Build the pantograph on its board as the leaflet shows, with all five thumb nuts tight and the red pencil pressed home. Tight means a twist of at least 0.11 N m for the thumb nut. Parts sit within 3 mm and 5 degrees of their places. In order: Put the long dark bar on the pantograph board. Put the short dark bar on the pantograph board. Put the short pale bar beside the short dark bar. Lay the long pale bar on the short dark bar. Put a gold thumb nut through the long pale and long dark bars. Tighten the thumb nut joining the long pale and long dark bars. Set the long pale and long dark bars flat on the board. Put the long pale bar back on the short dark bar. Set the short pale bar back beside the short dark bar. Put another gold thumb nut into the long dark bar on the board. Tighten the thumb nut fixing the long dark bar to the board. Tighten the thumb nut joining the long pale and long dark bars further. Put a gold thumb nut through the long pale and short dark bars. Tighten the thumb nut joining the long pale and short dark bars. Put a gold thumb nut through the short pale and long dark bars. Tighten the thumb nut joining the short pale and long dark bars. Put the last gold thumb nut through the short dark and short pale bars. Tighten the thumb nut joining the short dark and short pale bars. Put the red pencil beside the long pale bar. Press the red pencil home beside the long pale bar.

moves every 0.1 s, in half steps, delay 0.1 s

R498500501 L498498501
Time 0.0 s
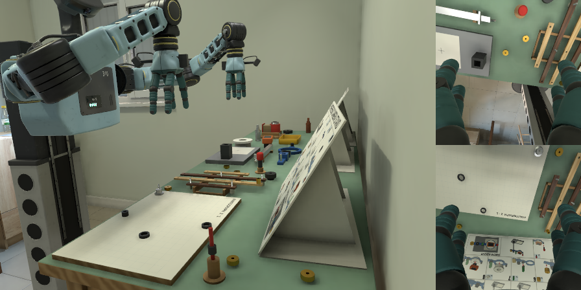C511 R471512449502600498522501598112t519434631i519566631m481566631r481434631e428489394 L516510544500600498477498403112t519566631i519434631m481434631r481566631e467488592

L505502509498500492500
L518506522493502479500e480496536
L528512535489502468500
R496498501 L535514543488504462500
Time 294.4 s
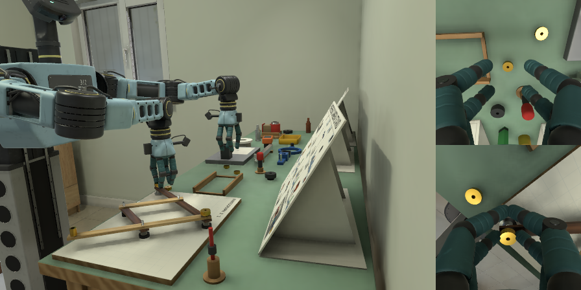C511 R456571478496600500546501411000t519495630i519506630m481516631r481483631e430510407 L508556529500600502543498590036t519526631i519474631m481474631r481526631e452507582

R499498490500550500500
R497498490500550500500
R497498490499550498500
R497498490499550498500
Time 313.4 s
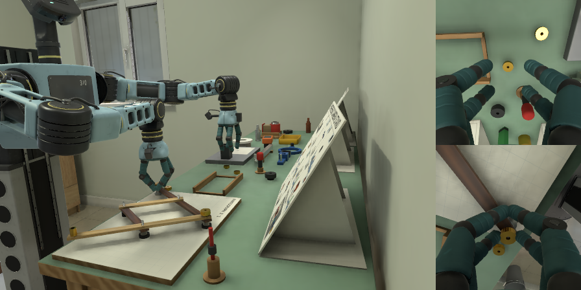C511 R450571472501600503400501500000t519495630i519506630m481516630r481483631e425515400 L508556529500600502543498590036t519526631i519474631m481474631r481526631e452507582

R489498499500550500500
R490498501500550500500
R490498501500550500500
R490498501500550500500
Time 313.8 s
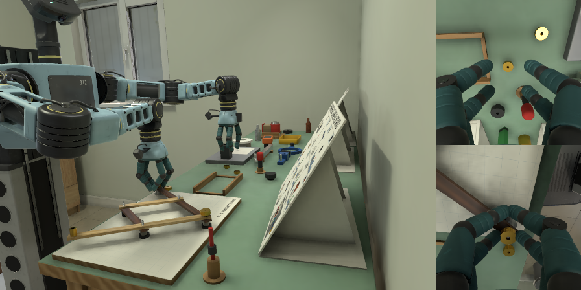C511 R449571473502600502404501529000t519495630i519506630m481516630r481483631e425517399 L508556529500600502543498590036t519526631i519474631m481474631r481526631e452507582

R490498503500550500500
R490498503500550500500
R491498505500550500500
R491498505500550500500
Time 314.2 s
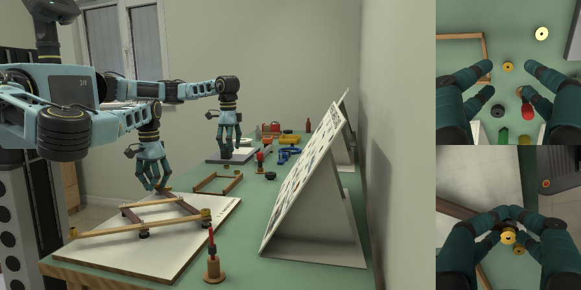C511 R448571474502600501417501556000t519495630i519506630m481516630r481483631e424518400 L508556529500600502543498590036t519526631i519474631m481474631r481526631e452507582

R491498505500550500500
R491498505500550500500
R493498504500550500500
R494498506502550499500
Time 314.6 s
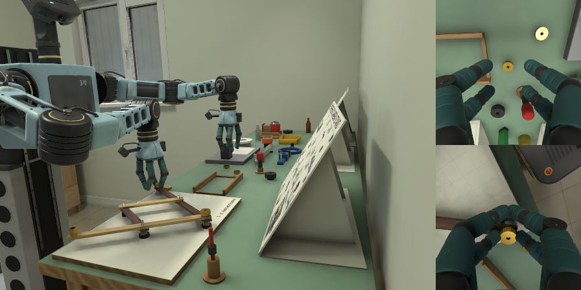C511 R448571475503600500437501578000t519495630i519506630m481516630r481483631e424520401 L508556529500600502543498590036t519526631i519474631m481474631r481526631e452507582

R494498506502550499500
R494498506500550500500
R494498506500550500500
R496498506500548500500
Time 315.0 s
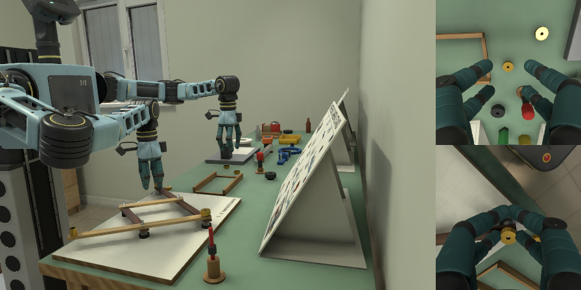C511 R447571476503600500462501593000t519495630i519506630m481516630r481483631e424522402 L508556529500600502543498590036t519526631i519474631m481474631r481526631e452507582

R497498503500534500500
R496498501500518500500
hold
hold
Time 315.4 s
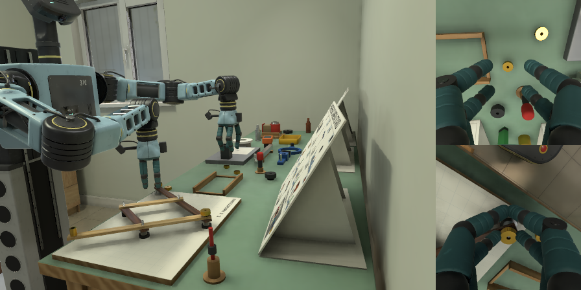C511 R447571476502600499480501598000t519495630i519506630m481516630r481484631e424523403 L508556529500600502543498590036t519526631i519474631m481474631r481526631e452507582

hold
Rt500509496r500515494
Rt500502498i500493496m500491497r500510496
Rt500490500i500508499m500501499r500500499
Rt500482501i500518501m500508501r500492500
Rt500483501i500518501m500508500r500491500
Ri500513501m500507501
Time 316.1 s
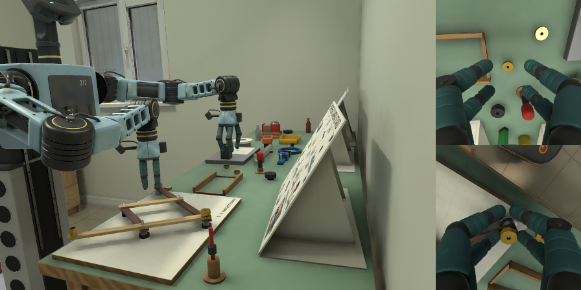C511 R447571476502600499480501598010t519486630i519512630m481519630r481481631e424523403 L508556529500600502543498590036t519526631i519474631m481474631r481526631e452507582

Rm500503500r500497500
hold
R498500501t500494500i500507500m500506500r500494500
R499498504t500488500i500512500m500512500r500488500
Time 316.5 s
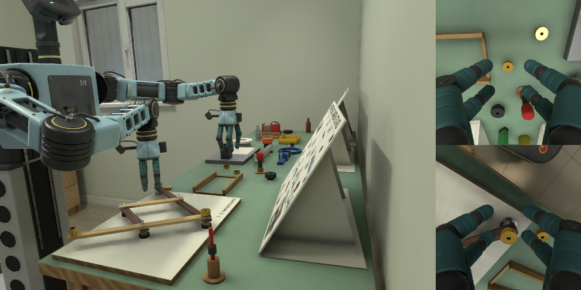C511 R447571476502600499480501598034t519475631i519525631m481525631r481475631e424523403 L508556529500600502543498590036t519526631i519474631m481474631r481526631e452507582

R501494508502494499500t500489500i500511500
R501494508502456499500
R500496506500414500500
R499498503499382498500
